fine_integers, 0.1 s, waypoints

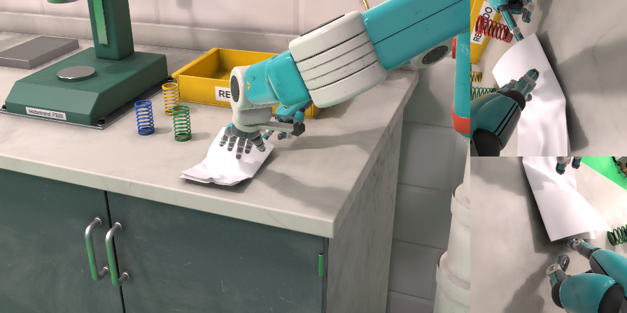R 334 -9 860, -12 -7 -99, 86 49 -14, 0, tips 20 55 58, 17 92 68, 3 27 42, -7 24 39, -14 25 36. L 356 164 885, 10 26 -96, -45 87 19, 16, tips 36 -69 49, 18 -95 64, 4 -93 75, -11 -96 64, -26 -82 55. Camera 6 912 1324, 39 -80 -45, -91 -42 -4
33450,-865,85950,-15427,-26507,1824,0,1985,5504,5769,1724,9159,6750,332,2654,4208,-680,2447,3860,-1429,2475,3606,35581,16372,88457,-6664,28881,3493,1560,3645,-6853,4937,1751,-9458,6362,432,-9349,7479,-1139,-9562,6431,-2640,-8192,5544

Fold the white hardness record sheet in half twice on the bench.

33459,-818,85982,-15422,-26506,1821,0,1986,5495,5783,1729,9120,6793,332,2681,4174,-609,2423,3919,-1359,2398,3644,35239,15575,88642,-6052,29000,3412,1830,3619,-6808,4980,1746,-9448,6374,292,-10043,6832,-1115,-9503,6460,-2674,-8170,5605
